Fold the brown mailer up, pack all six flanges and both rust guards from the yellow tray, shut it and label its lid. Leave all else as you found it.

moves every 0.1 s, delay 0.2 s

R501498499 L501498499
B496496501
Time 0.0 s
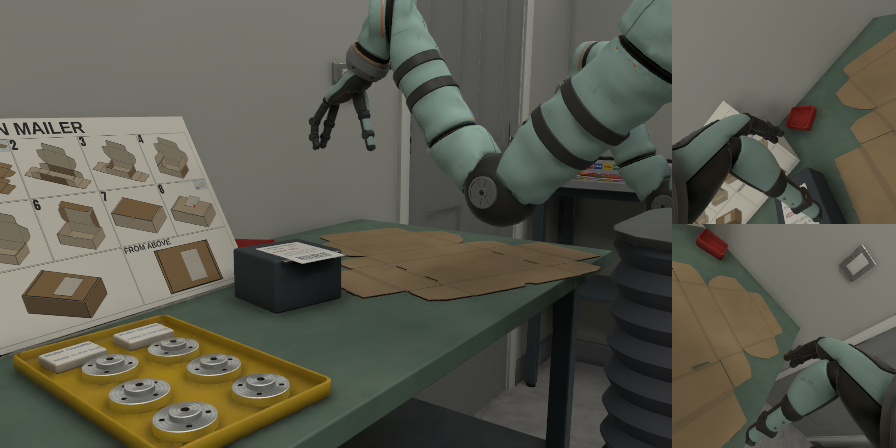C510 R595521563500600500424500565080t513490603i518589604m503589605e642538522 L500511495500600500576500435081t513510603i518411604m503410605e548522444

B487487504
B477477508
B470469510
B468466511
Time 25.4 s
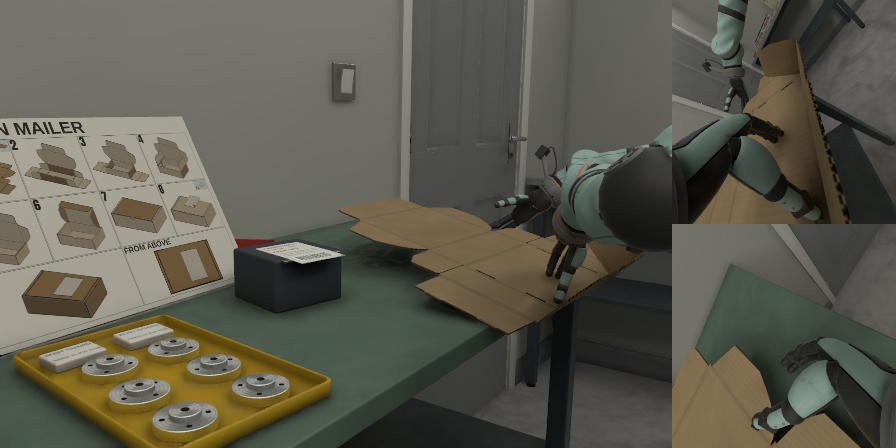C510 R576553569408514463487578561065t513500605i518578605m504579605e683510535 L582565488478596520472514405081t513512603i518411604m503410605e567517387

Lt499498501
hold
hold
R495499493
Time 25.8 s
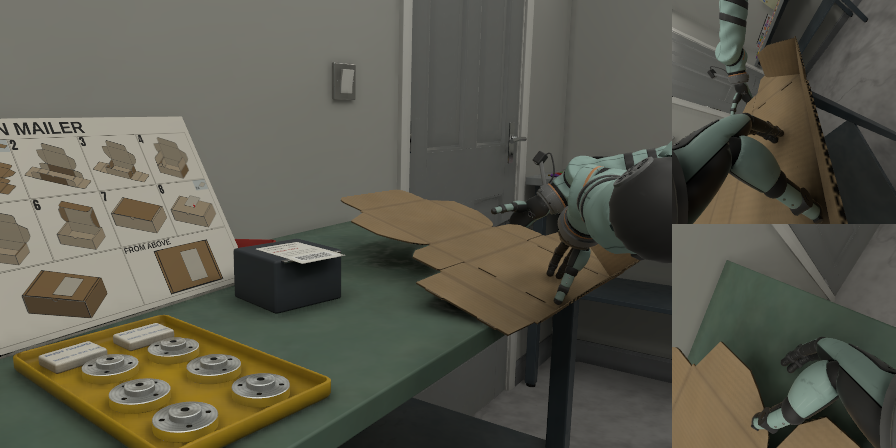C510 R574555568408514464487578562065t513500605i518578605m504578605e680511534 L582565488475594522472515405081t513511603i518411604m503410606e568519386

R488499485
R482498477 Lt499498501
R478497473
R480497475m499502500 L499501500498500498500m500501500
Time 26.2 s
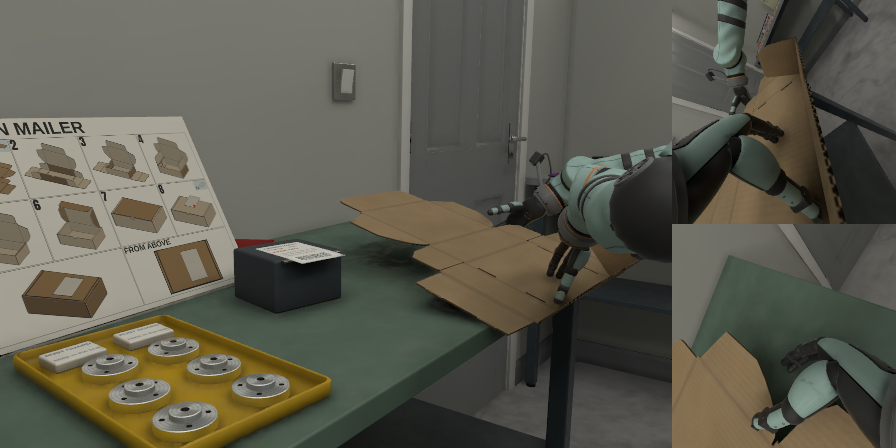C510 R571555564408514464487578562065t513500605i518578605m504578605e679511533 L582565488475594522472515405081t513511603i518411604m504410606e568519386

R485498479m499501500 L498500501496500495500
R491499487 L498500501492501490500t500497501
Rm500499500 L497500502489501487500
L497498502488500486500t500495501m500501500
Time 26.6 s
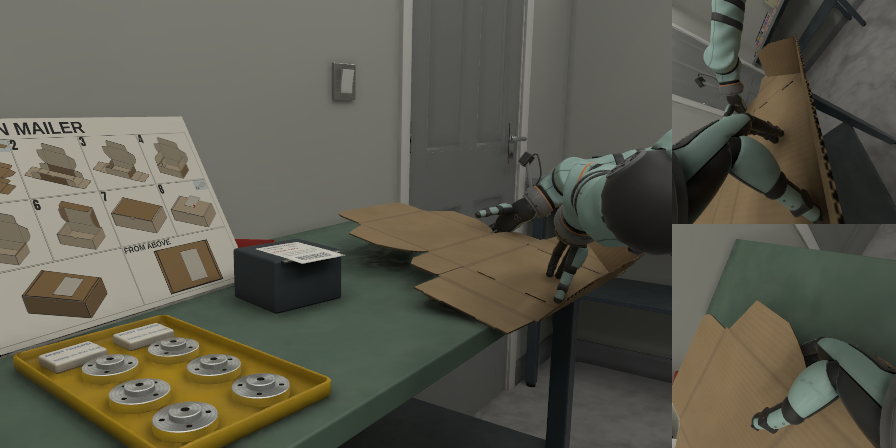C510 R563555554408514463487578562066t513500605i518578605m503579605e674511531 L582565488481596518473512405081t512512603i518411604m504411605e567518387

R500498499 L496495503489501488500t500496501
R500496499 L493490506494505494500t501500500
R502493498501499500500e501495504 L488487510498509501500t500503499e495488514
R503492498 L479488517502517505500e498489520
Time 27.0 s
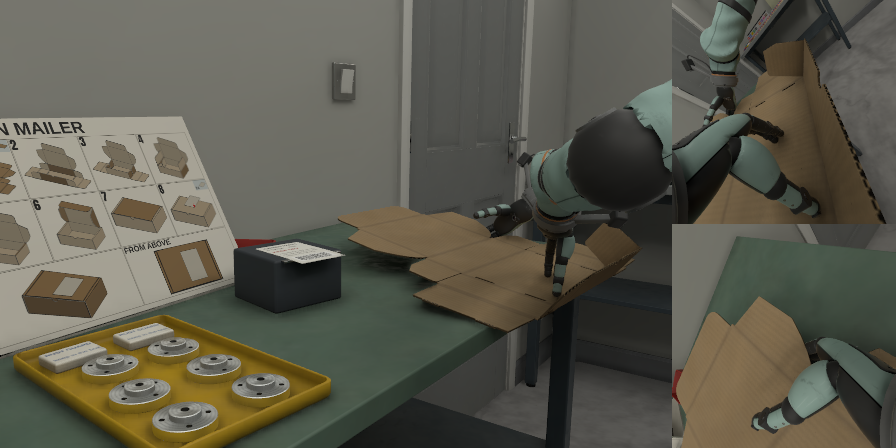C510 R563555553408514463487578562066t513500605i518579605m503578605e673511530 L581563489498600504472503404081t512507604i518411604m504411605e562509394

R503493497501499501500 L473493523504523508500m500499500e501492527
R502496498 L477501520505519508500e505499523
R501498499501500500500i500499500 L486507513504511506500
L493510506503505504500
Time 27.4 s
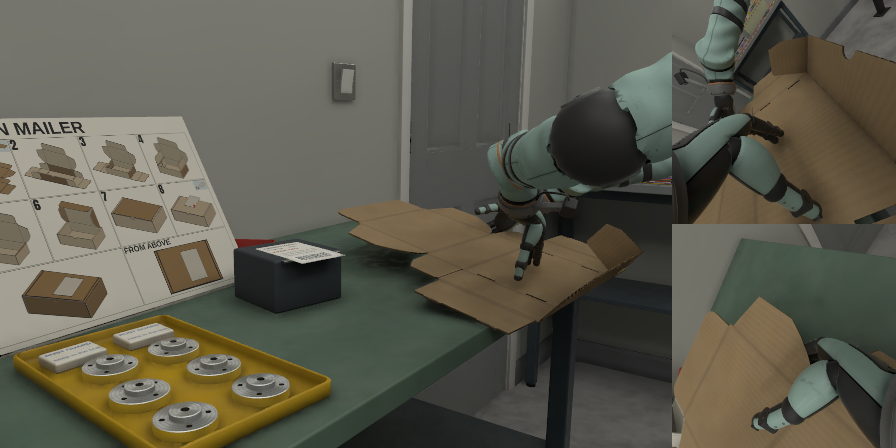C510 R563553553408514462486577563066t513500605i518579605m503578605e675510532 L571560497492599508448503415081t513510603i518411604m503411605e560504402

L497512501
L499510499
L500509499
hold
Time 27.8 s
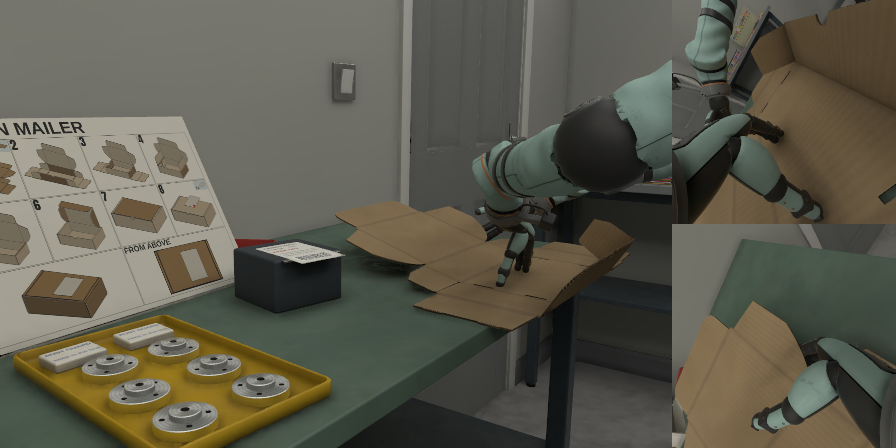C510 R563553553408514462486576563066t513500605i517579605m503578605e675510532 L568564500488598513442504419081t513511603i518411604m504411605e563507406

R499498500 L499507498t500498501
hold
R500496499501499500500i501498501 Lt500497501m499498501
R504487496507495501500
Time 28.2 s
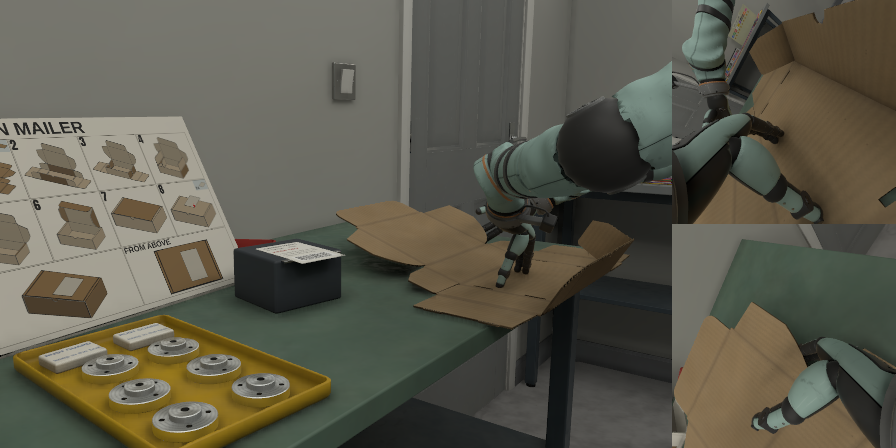C510 R563553553408514462486577563066t513500605i517579605m503578605e675510532 L568564500488598512442503419081t513512603i518411604m504412605e563507407

R510478492513491502500 L499506498500500500500
R515472488517488503500 Lt500497501m500498500
R519471484519486505500 Lm500497500
R522474481520484506500i501497500 Lt500496501
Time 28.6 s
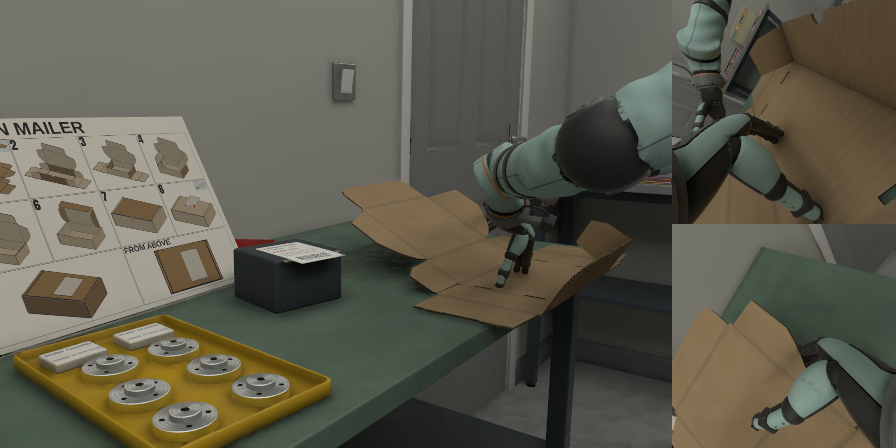C510 R566547551412517456478567571066t513500605i518580605m503578605e679509534 L568564500487598512442503419081t513512603i518411604m503411606e563507407

R525478477521482506500
R527483475521482506500i501496500 Lt499495501
R528487475520482506500
R523491480516485505500m501498500 Lm501496500
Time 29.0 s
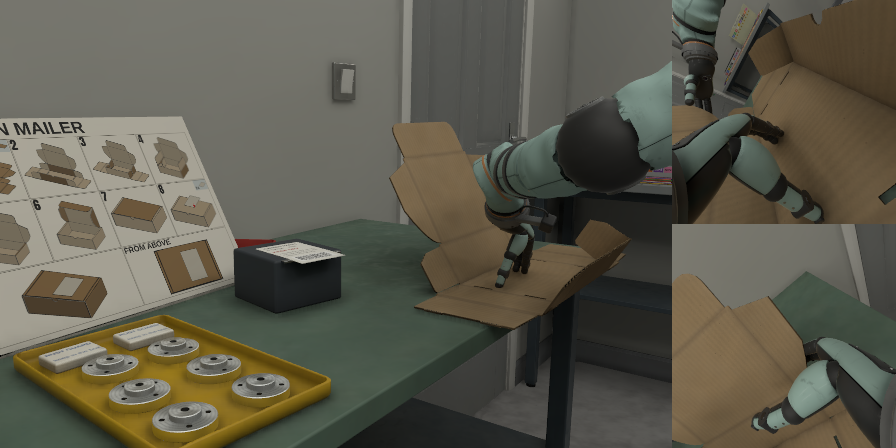C510 R577537542422526443456541580067t513500605i518580605m503580605e693507540 L568564500487598513442503419081t513512603i518411604m503411605e563507406

R517495485511489503500 Lt499494501
R509498491505493502500 Lt500493501
R502498496501497501500
Rm500497500
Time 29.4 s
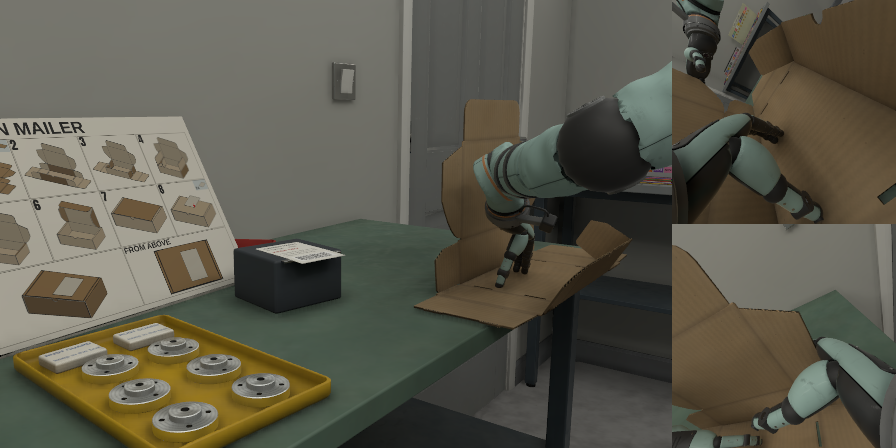C510 R587534535431534436439521576066t513500605i518578605m504580605e703502544 L568564500487598512442502419081t513511603i518411604m503410605e563507406

R499499498 Lt499495501
Ri499499501 L501507499t499494501
Lm501499500
R499500498501500500500t500496500i499503501m501500500
R497503498505499501500t500491499i500506500m501506500
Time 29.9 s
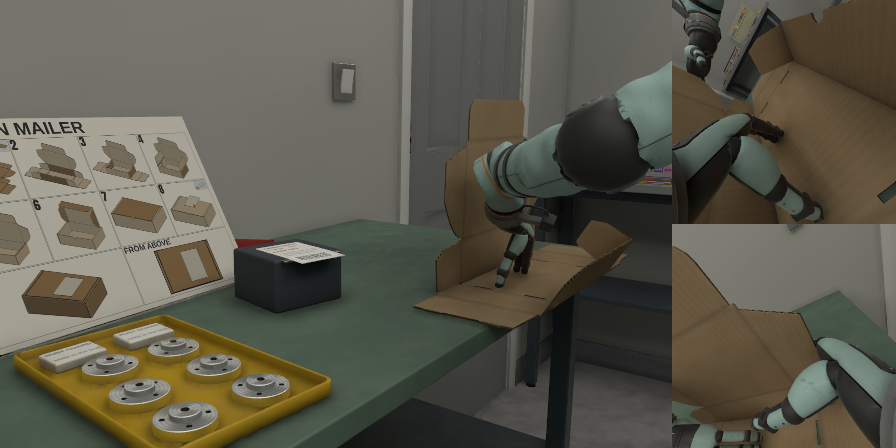C510 R587534535432534435438520576066t513500605i518578606m503580605e703500544 L567564500487598512442502419081t513511602i518410604m503409605e563506407

R496507498510499503500t500490499i500509499m501510500 Li500501500
R495513497516498505500i500510497m500510500
R495517497521497507500i500508497m499505500 Lm501500500
R495519498522497508500
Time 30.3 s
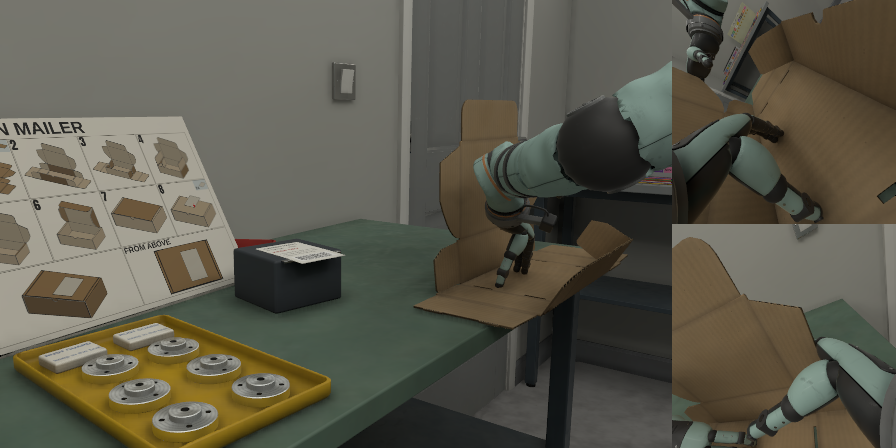C510 R587536535431538438436509576080t513491604i518587605m504587605e703503543 L567564500487598512442502418081t513511602i518411604m503409605e563506407

R494520499522497509500i500504498
R493520499523497509500i500502499m500499500
R493520499523497508500 Lt499493501
R493519499523497508500i500500499
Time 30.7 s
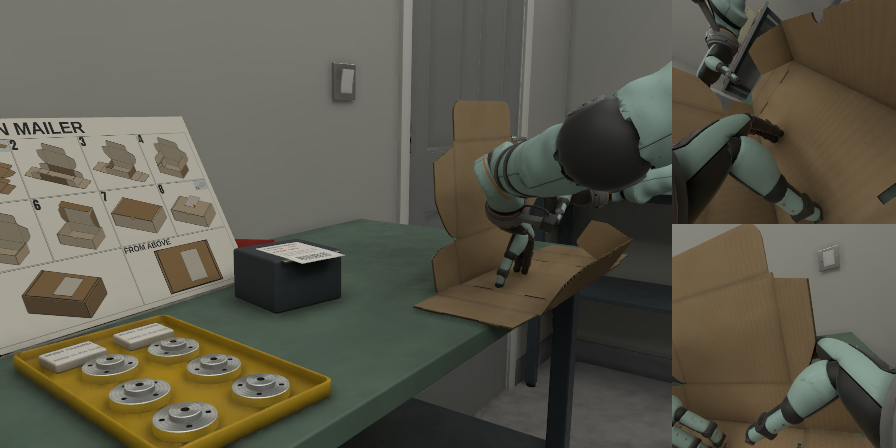C510 R585544535429548449433475570080t513490603i518592603m503591605e703513537 L568564500487598512442502418081t513512602i518411604m503409605e563506407

R493518499522497508500i501499500
R494518499518498506500i501498501 Lm500501500
R496516499513499504500i501498501
R497514498507499501500i501498501 Li500501500m500501501
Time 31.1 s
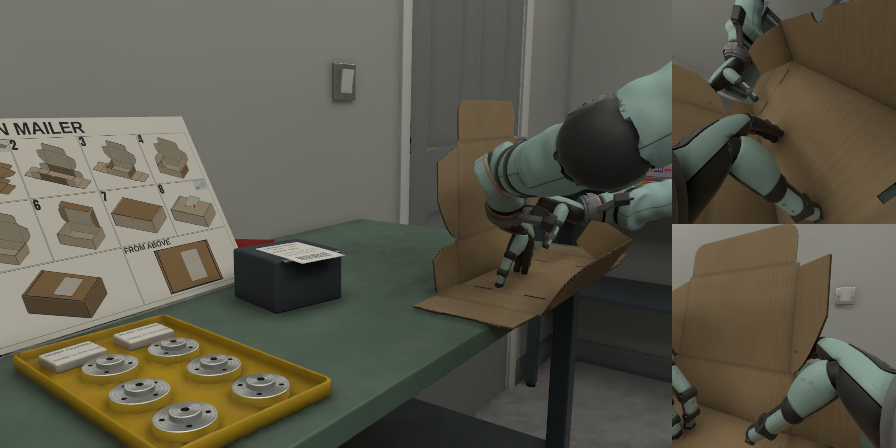C510 R582552536424553462436446554080t513490603i517592603m503590605e699521531 L567564500487598512442502418081t513511602i518411604m504409605e563506407

R498512498i501498501 Li500503500
R499510498i501497501 Li500504501m501502501
R499510498t499499500 Li500505501m501502501
R499511498 Li500505502
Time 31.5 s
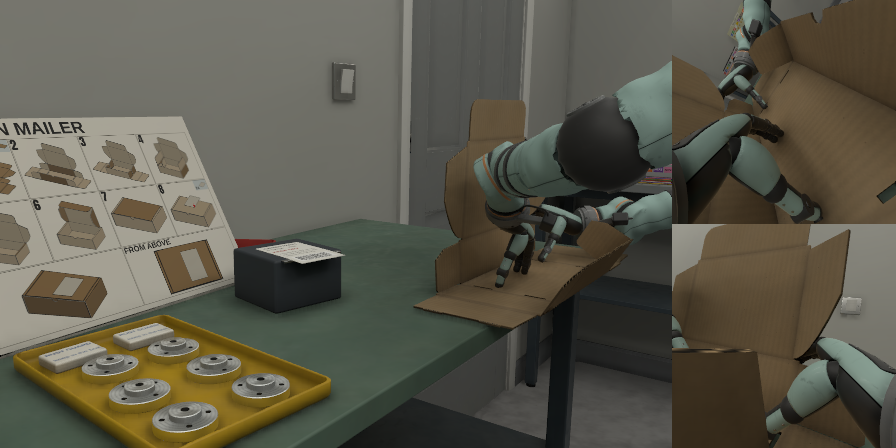C510 R582557536423554465436440548080t515492604i518590604m503590605e697523528 L568564500487598512442502419081t513511602i518412604m503409605e563506407

R498511498t495495498 Li500507502
Rt493493497 Li500508502m501502501
Rt490490496 Li501509502
Rt489489496 Li501510502
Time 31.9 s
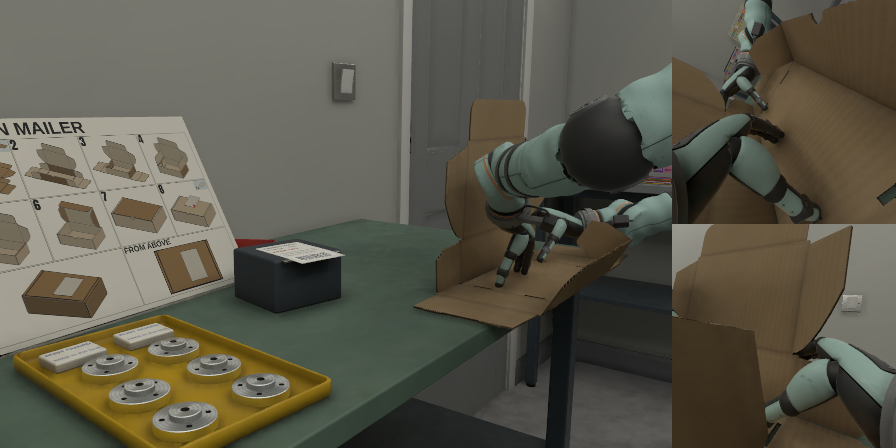C510 R582558536424554465435441548080t519496605i518589604m503590605e696523528 L568564500487598512442502419081t512511602i517413604m503410605e563507407

Rt487488495 Li501510502
Rt486487495 Li500511502
R498510498t485486494i500499500 Lt501494502i500511503
R498512498t484485493i500498500 Lm502501500
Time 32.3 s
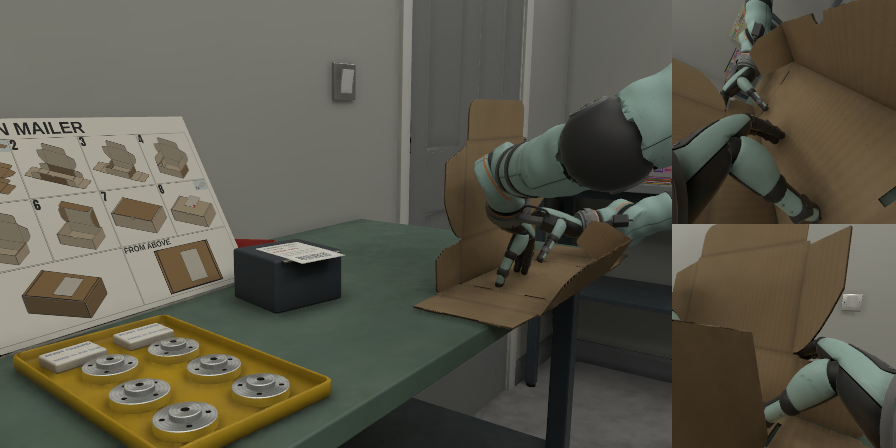C510 R582558536424554464435441549080t519496605i518589604m503590605e696523529 L568564500487598513442503419081t512511602i517415605m503411606e563507407

Rt482484492i500497500 Li501511502
R497512497t481483492i500497501 Lt502494502m501500500
Rt479481491i500495502 Lt503494501
Rt478481489i500494502 Lm500499499
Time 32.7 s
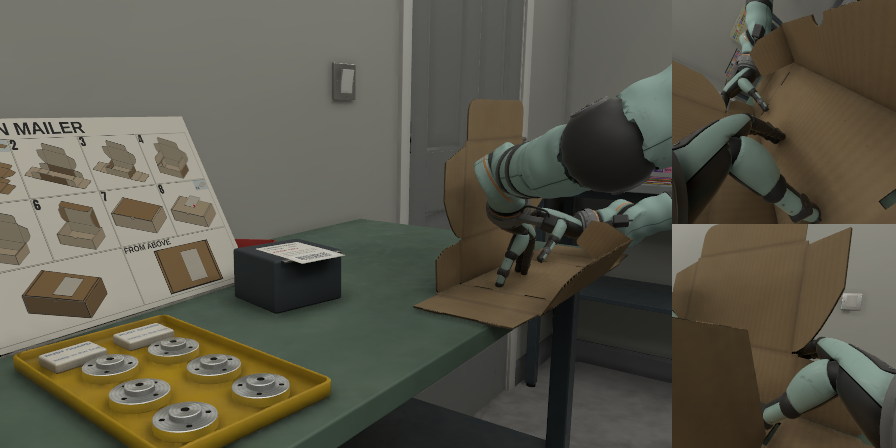C510 R582558536424554464435442549080t520496605i518586604m503590605e696522529 L568564501488598513442503419081t511511602i517416606m505412606e563507407

Rt478479489i500495501 Lt503495501
Rt477479488 Lt504495501i502511502m499499499
Rt475479487i500497501 Lm499499500
Rt474478486 L499505498t502486503i501509501m499506500
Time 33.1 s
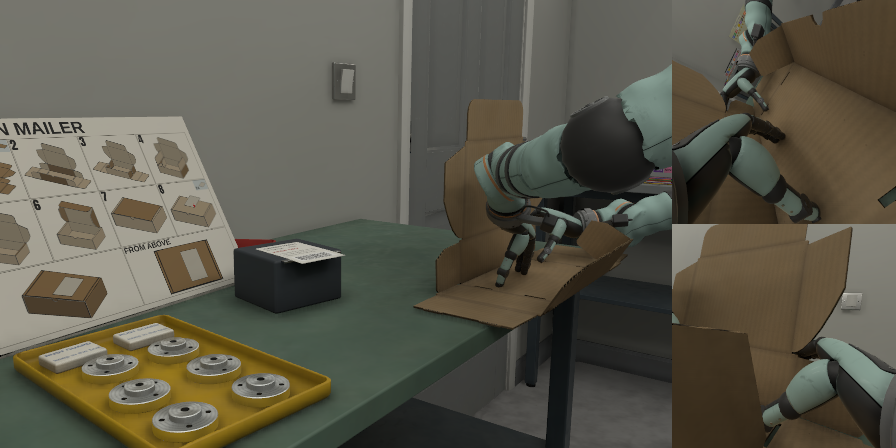C510 R582558536424554464435442549078t519495605i517582606m503590605e696522529 L568564500487598513442503419081t511511602i517416605m505411605e563507407

Rt475477485 L499502498t501481502i501512500m500512500
Rt474477484i501498500 L500492498m500513500
R499513497 L501478498i500510499m500512500
Rt473478484 L502463496t501496500i500503499m500505500
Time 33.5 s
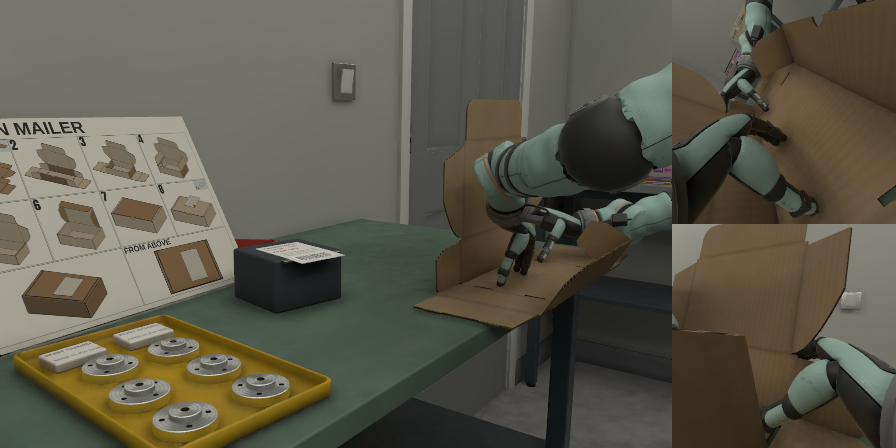C510 R582558536424554464435442550079t519494604i517581606m503590605e696522529 L568563500487598512442503419068t512502604i518423606m504419605e563507407

R500513496504501501500t472477483i501498501 L505453492500498499500t500498500i500502500m500505500
Rt471477482i500497501 L506457486501492496500t500497500i500504500m500502500
Rt471476482i500498501 L504473479501483493500t501484499i500512500m500506500
Rt472476481i500499500 L502489474500476490500t500499500i500501500m500501500
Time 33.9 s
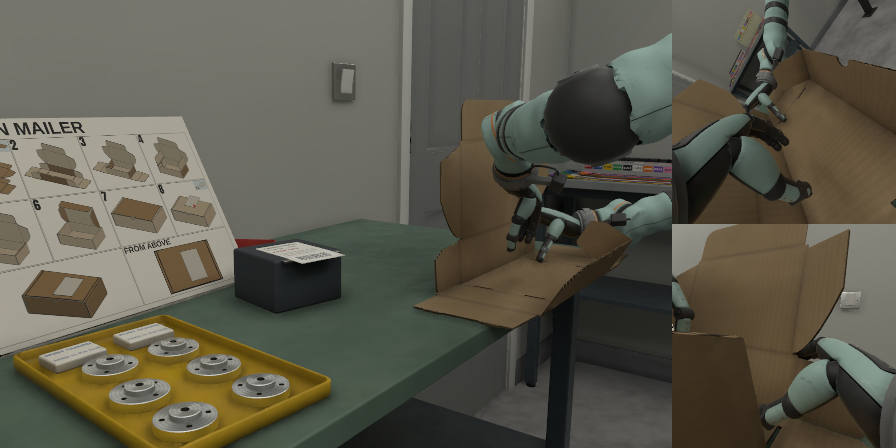C510 R581558537424553464436442551080t518493604i518580606m503590605e696523529 L570547498488598513444504417051t513492604i518430605m504427605e558500403

Rt473475481i501500500 L501498472500472488500t500503500i500497500m500502500
Ri501501500 L501501471501470487500
R501514497t474474481i501501500 L502501471501470488500t500504500
L502502470501470488500
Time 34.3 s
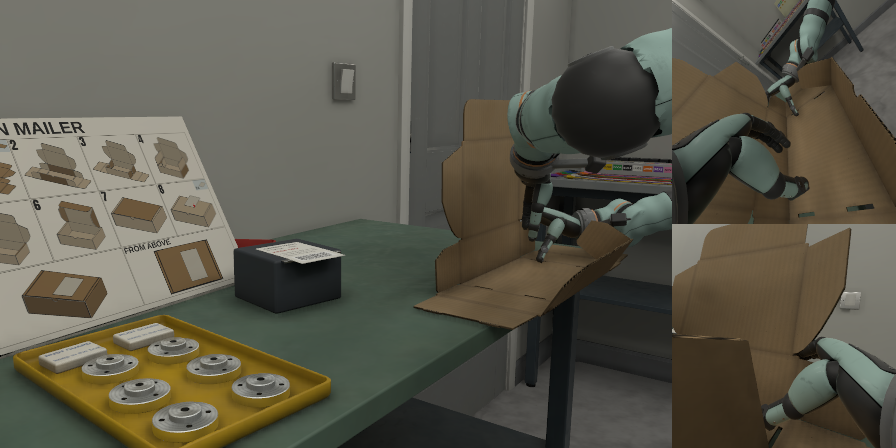C510 R581558536424553464436442551079t517493604i518580606m503590605e696523528 L571543486498599511480510403045t513489604i518432605m504430605e555497389

Rt475474481 L502502470501469487500i500499500
Ri500500499 L502502469501469487500
Rt476473481 L501502469500469488500
L501502469500470488500
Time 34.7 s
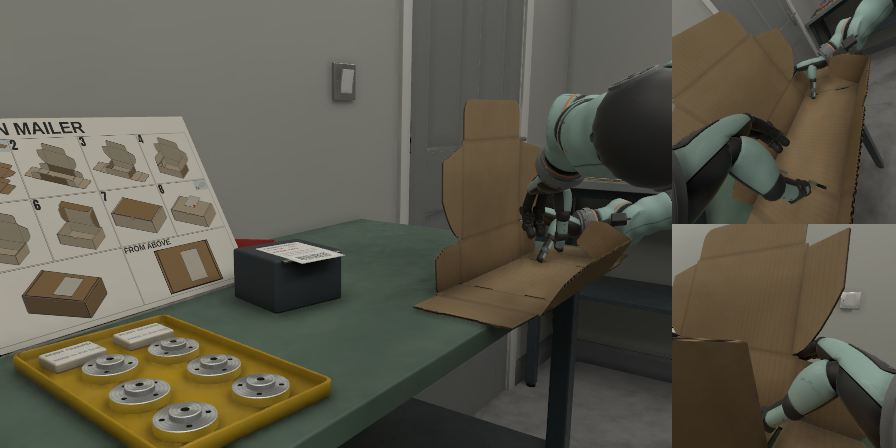C510 R581558536424553464436442550080t517492604i518581606m503590605e696523529 L573543473511598515528512405048t513491604i518431605m504430605e558502373

Rt477473481i500501500 L502503471500470488500
Ri500500501 L501510477500474490500
Ri500499501 L498521486500482493500
Rt478472481i500497501 L494528496500489496500
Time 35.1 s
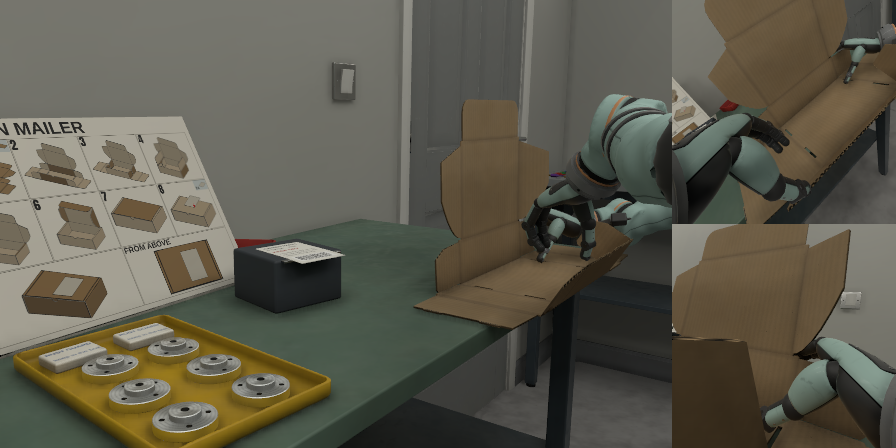C510 R581558536424554464436442550080t518493604i517582605m503590605e696522529 L574545460519595524568504427048t513491604i518430605m504430605e565507361

L490528504500495498500
Rt478471480 L489524507
Rt478471480 L492515506
Rt478472481i501499500 L496507503
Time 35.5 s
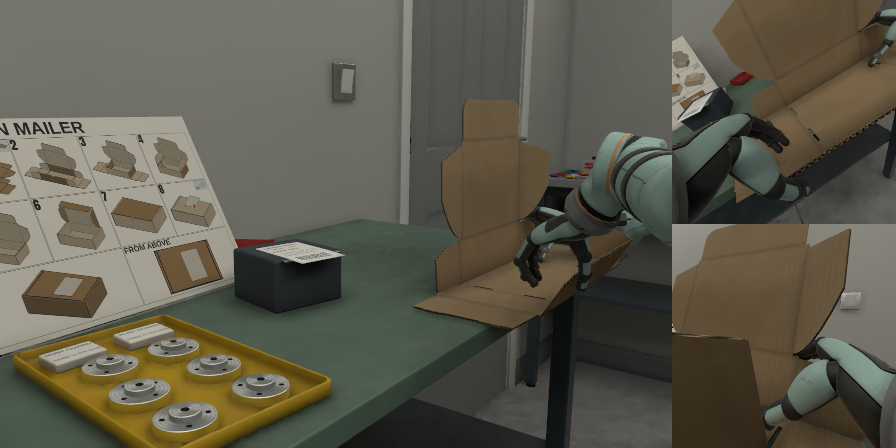C510 R581558536424554464436442550080t518493604i517581606m503590605e696523529 L570557459521594527578500438048t513491604i518430605m504430605e571515358

Ri501500500 L498502501
Rt479473482
hold
hold
hold
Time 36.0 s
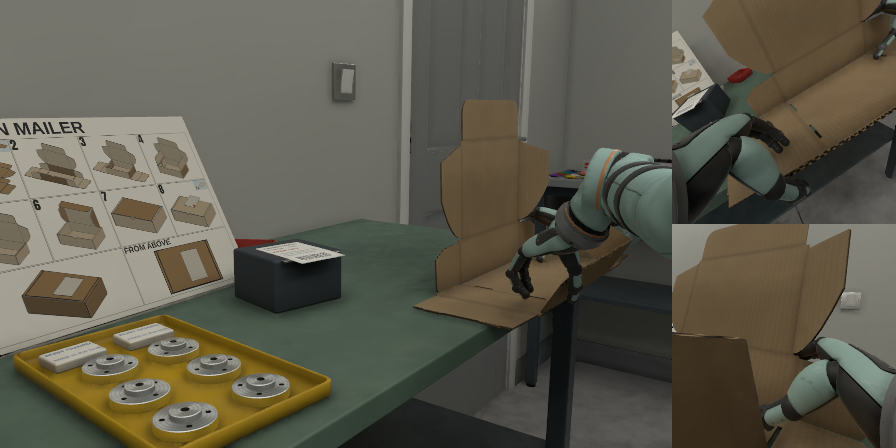C510 R581558536424554464436442550080t518492604i518581606m503590605e696523529 L569559460521594527578500438048t513491604i518430605m504430605e571515359

L499500500
L498500501
L498500501
hold
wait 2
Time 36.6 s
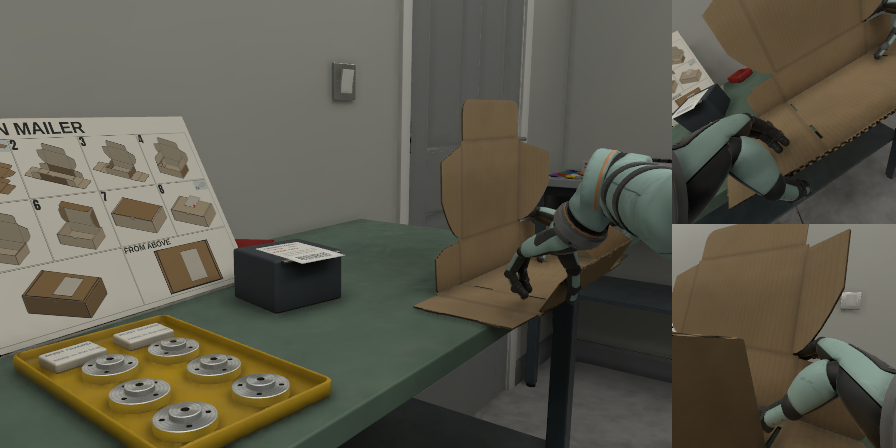C510 R581558537424554464436442550080t519492604i518581606m503590605e696522529 L569560460521594527578500438048t513491604i518430605m504430605e571515359

hold
Ri500500499 L497500499
Rt479473482 L493498500
Ri499500500 L488493505
L485488512
Ri500499501 L486486518
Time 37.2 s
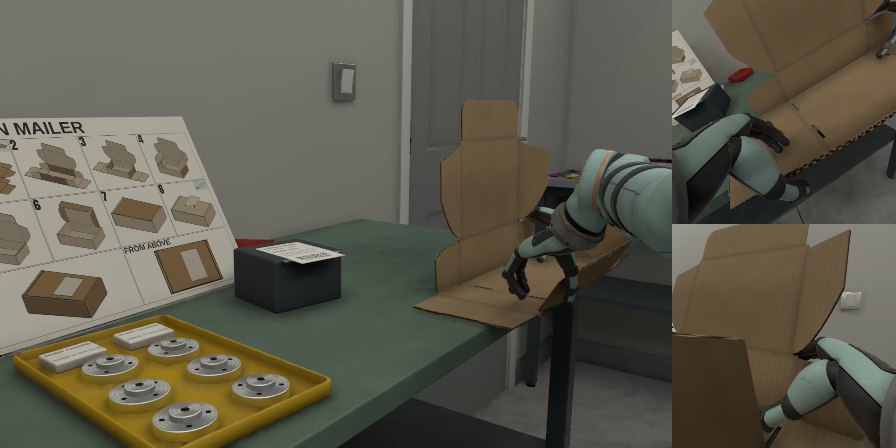C510 R581558537424554464436442550080t519492604i518581606m503590605e696522529 L567560460521594527578500438048t513491604i518430605m504430605e571515359

L489486522
Ri501498501 L495488524
Ri501498500 L501490525
Rt480473482i501499500 L506493526t501498500
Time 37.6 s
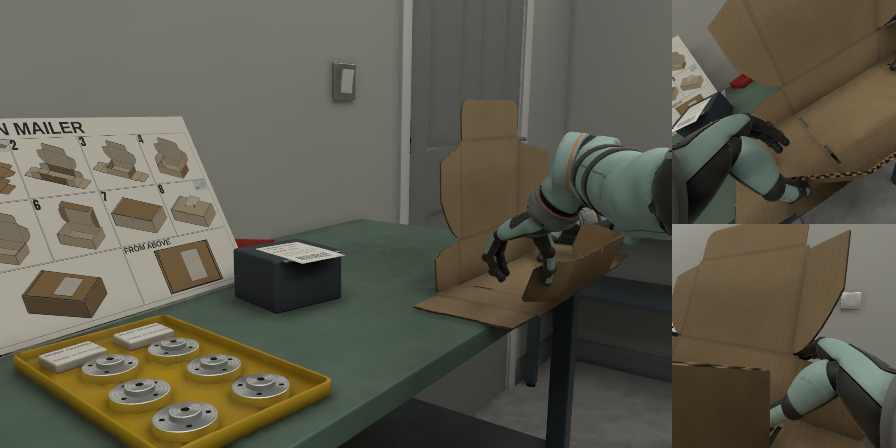C510 R581558537424554464435442550080t519492604i517581606m503590605e696522529 L562554467521594527578500437049t512492604i518430605m504430605e567513366

L511496525t502498501
L515498522
L518501518
Rt479473482 L521504513
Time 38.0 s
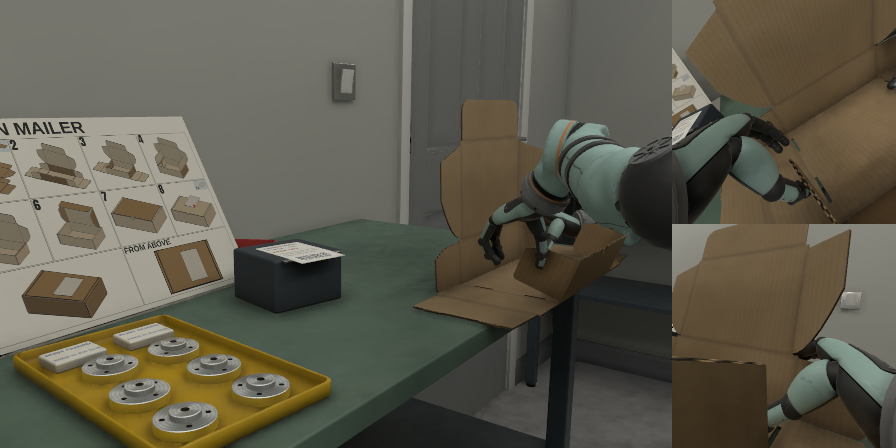C510 R581558537424554464436442550080t519492604i517580606m503590605e696522529 L565552479521594527578500437049t512492605i518430605m504430605e566516380

L521506508t502499500
L519507504
L515506501t502501499
L509503500
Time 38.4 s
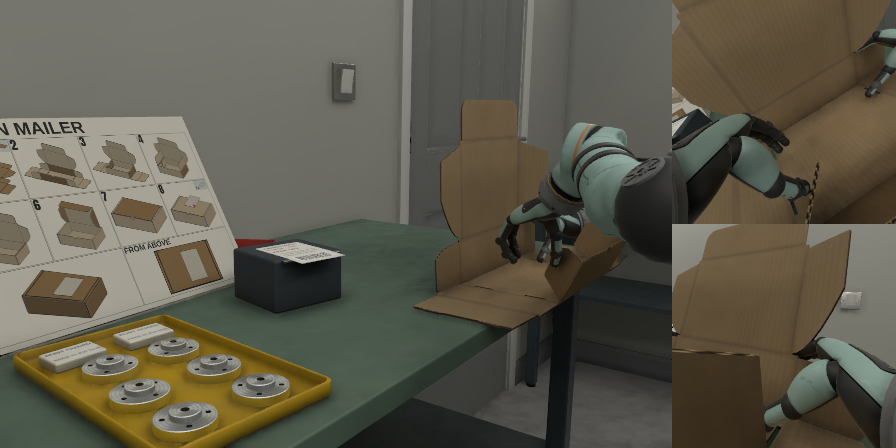C510 R581558537424554464436442550080t519492604i517580606m503590605e696522529 L574554484521594527578500438047t513490605i518430605m504430605e570521385

L504501500e499499501
L501499500t501502500
L497496499t500502500
L492489499t500502500
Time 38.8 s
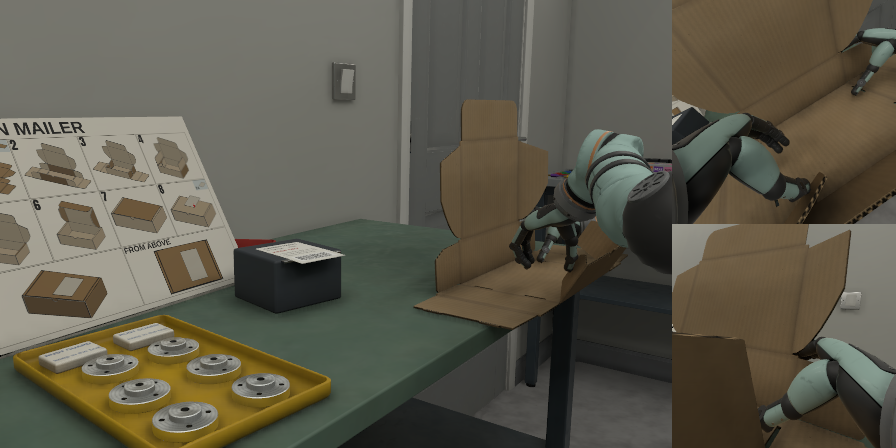C510 R581558537424554464436442550080t519492604i517580606m503590605e696522529 L577555485521594527578500437047t514490604i518430605m504430605e571522385

L487481499
L486474498t499502500
L487469497
L490472496t499500500
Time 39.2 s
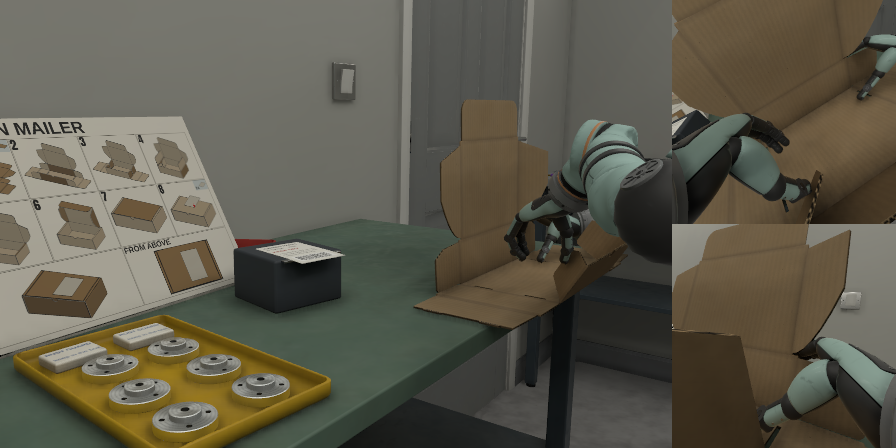C510 R581558537424554464436442550080t519492604i517580606m503590605e696522529 L573549484521594527578500438048t514491604i518430605m504430605e567518385

L493478497
L496488499
Rt478473482
hold
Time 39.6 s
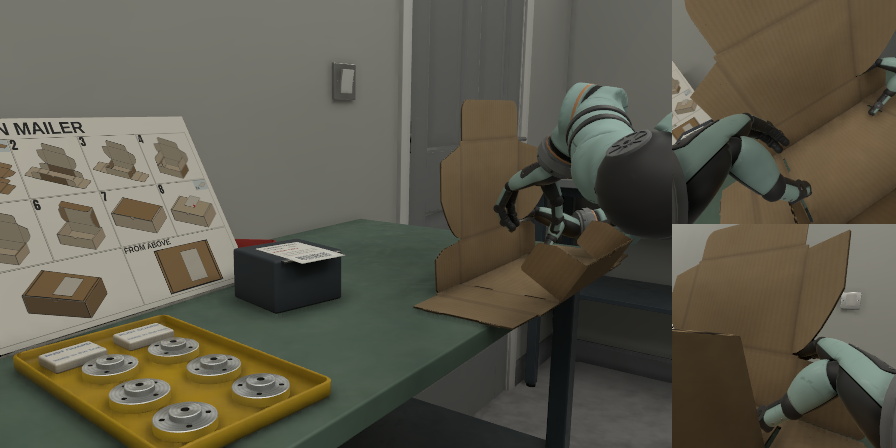C510 R581558537424554464436442550080t519492604i517580606m503590605e696522529 L570539483521594527578500438049t513492604i518430605m504430605e564513385

hold
L492501496502500499500t500495500i500505500m500504500
L481502492504500497500m500505500
L465504487507500493500t500495500i500505500
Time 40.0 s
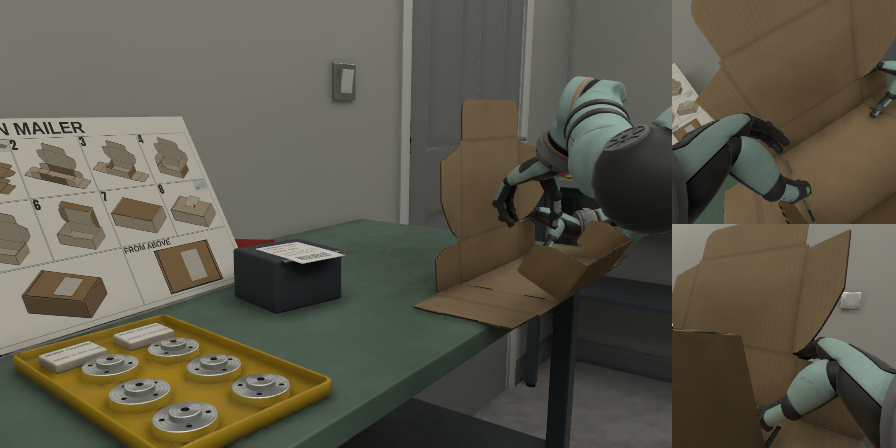C510 R581558537424554464436442550080t519492604i517580606m503590605e696523529 L569538483521594527578501437048t513491604i518430605m504430605e564513383

Ri500499500 L450507482510500490500t500495500i500505500m500505500
L441508479512500490500i500505500m500505500
L438508480513500490500t500496500i500505500m500505500
L440511490511499493500t500496500i500504500m500505500
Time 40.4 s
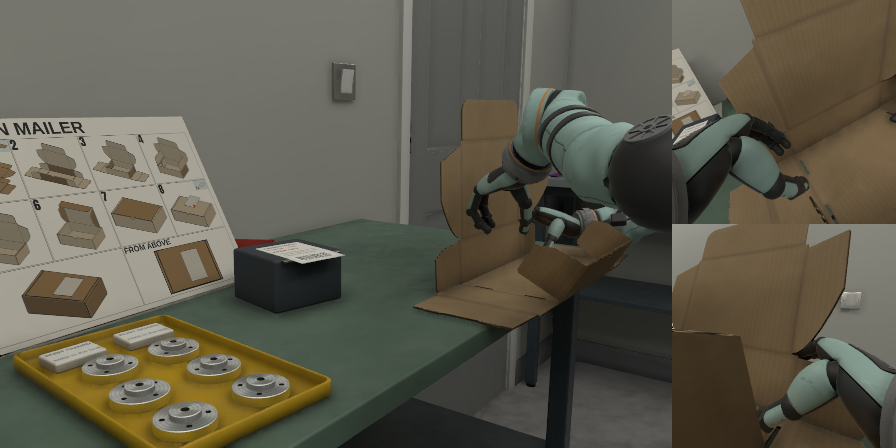C510 R581558537424554464435442550080t519492604i517580606m503590605e696522529 L556540478530588536578499437038t513486604i518436605m504436605e563510374

L445515502508499495500t500496500i500504500m500505500
Rt478472481 L454521516t500496500i500504500m500505500
L465524525t500496500i500504500m500505500
Ri500499500 L488524525t500496500i500504500m500505500
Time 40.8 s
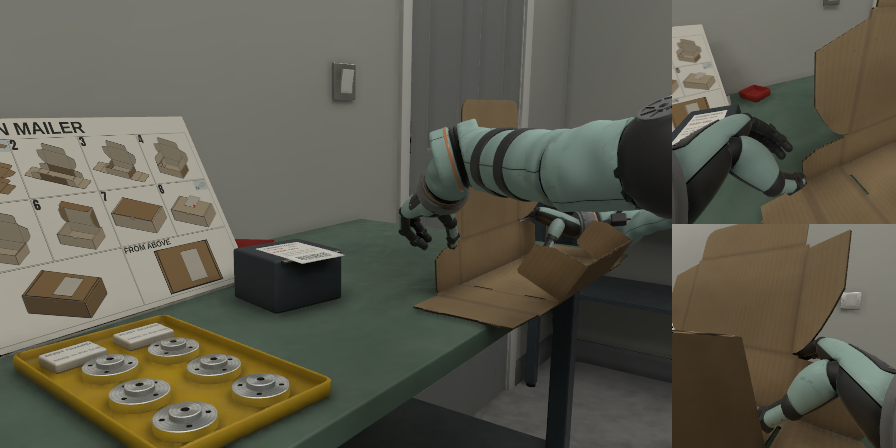C510 R581558537424554464435442550080t519492604i517580606m503590605e696522529 L530545474540577549578500437027t513482604i518441605m504442605e562507371

L509521521t500496500i500504500m500505500
L521514519t500496500i500504500m500505500
L524507518t500496500i500505500m500505500
Ri501499501 L518503513500500500500t500496500i500505500m500505500
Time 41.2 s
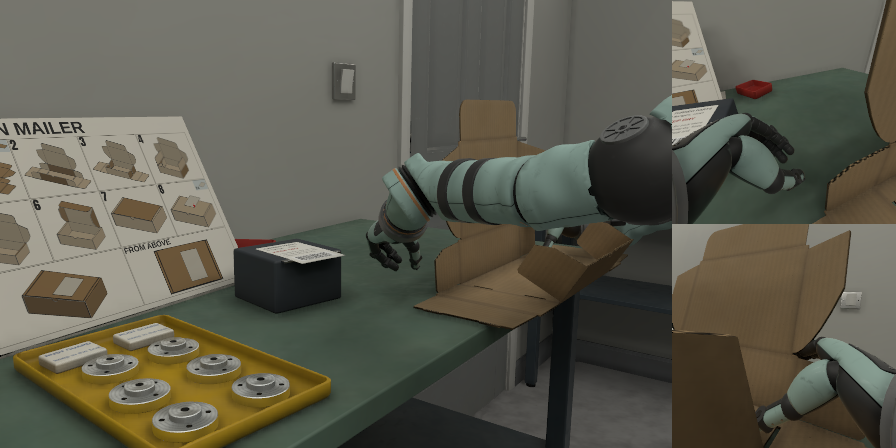C510 R581558537424554464435442550080t520492604i517579606m503590605e696522529 L523555483540577550578500437018t513477604i518446605m504448605e563511386

L511500508t500496500i500505500m500505500
Lt500496500i500505500m500505500
Lt500496500i500505500m500505500
Lt499495500i500505500
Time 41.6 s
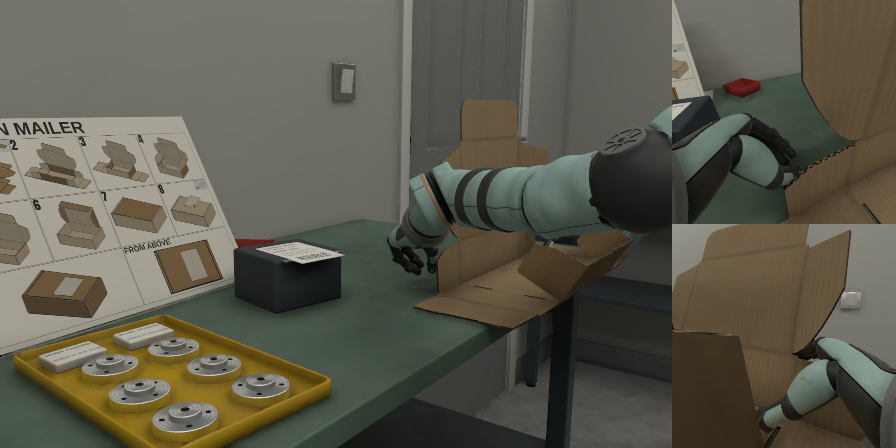C510 R581558537424554464436442550080t519492604i517579606m503590605e696522529 L531557489540577550578500437008t513473604i518452605m504454605e564513388

Ri500499500 Lt499495500
Ri501500500 Lt500495500
L502499497t500495500
Ri500501500 L505500493t501492497i499507497m500503498
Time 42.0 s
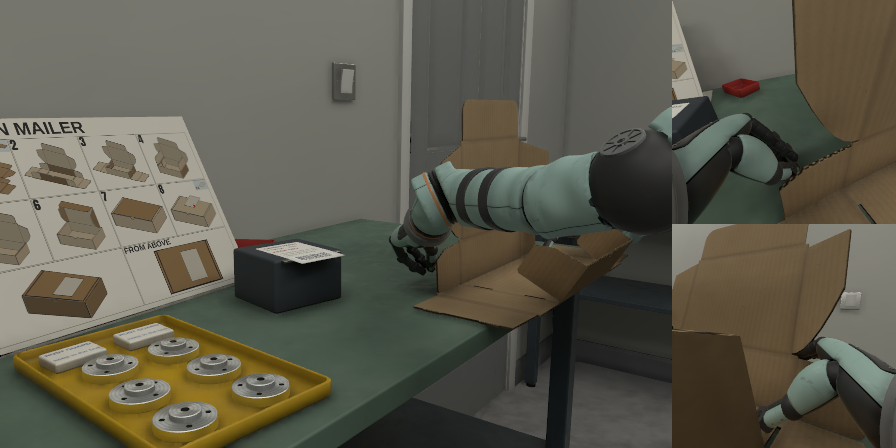C510 R581558537424554464436442550080t519492604i518579607m503590605e696523529 L531557490540577550578500437000t513468605i518457606m504458605e564513388

L509500486t502481491i498514493m500506496
Ri500501500 L514498481t504474486i498518491m500509495
L520498482t505470482i497521488m501510494
Rt477472480i500501499 L524498486t505473484i496520489
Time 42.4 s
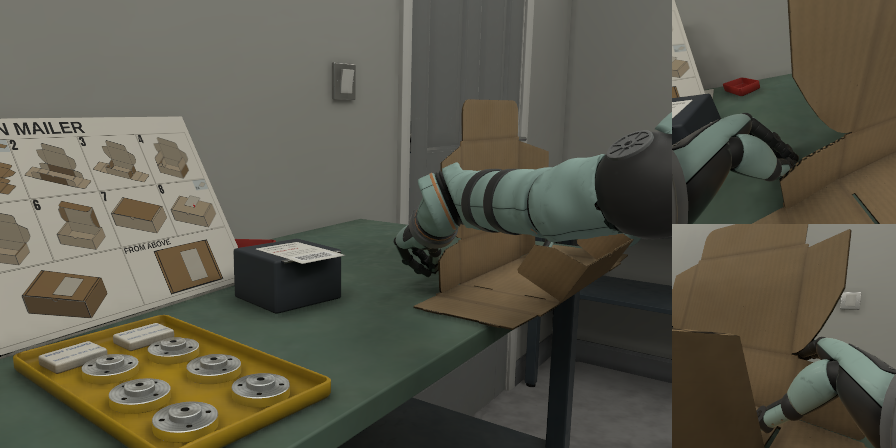C510 R581558537424554464436442550080t519492604i518581606m503590605e696523529 L534557485540577550578500438000t512463603i519459605m503460604e565514381

L526499492501500500500m502508495
L528500498
L527500505501499501500i497519489m502511495
L526500511501498502500t505478487i497518490m500511495
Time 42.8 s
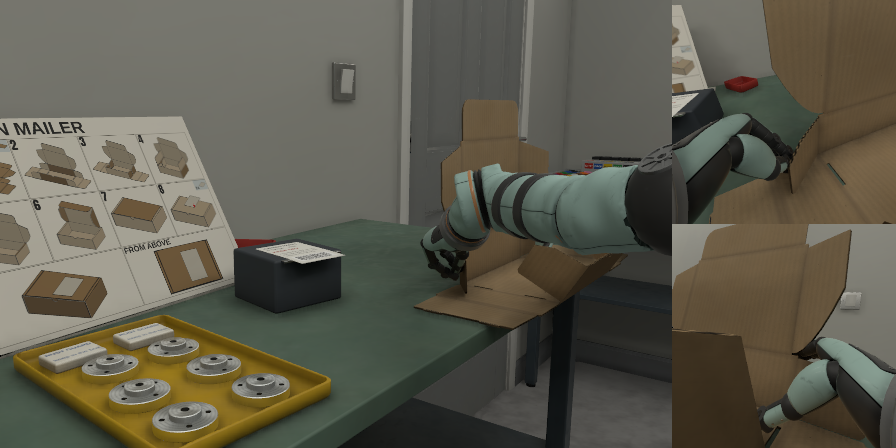C510 R581558537424554464436442550080t519492604i517582606m503590605e696523529 L545557480539577551578501438000t512458602i518462604m504460604e568518373

Ri500499500 L523500516502497502500t505479488i498515492m500508496
Ri501498501 L520500520502497502500t502493497i499505497m500502498
Ri501498501 L515499523502497503500t502492497
Ri501497501 L510499526502497503500t504479489i498514492m500507496
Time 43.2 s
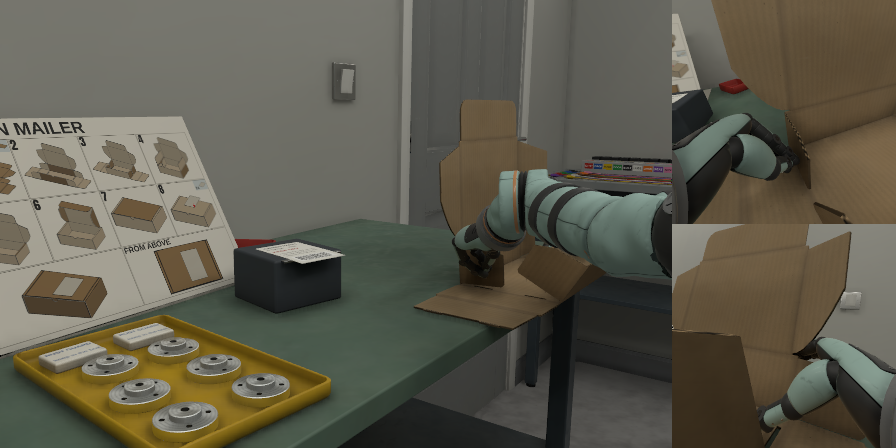C510 R581558537424554464436442550080t519492604i517582605m503590605e696523529 L555557486535577554580505441000t512459602i518462604m504461605e575526377

L504500524502498503500t506475485i497518490m501509495
Ri500497501 L501500518501498502500
Ri500499500 L499500511t505478486m502508495
Ri500498500 L499499506t505479487i498516491
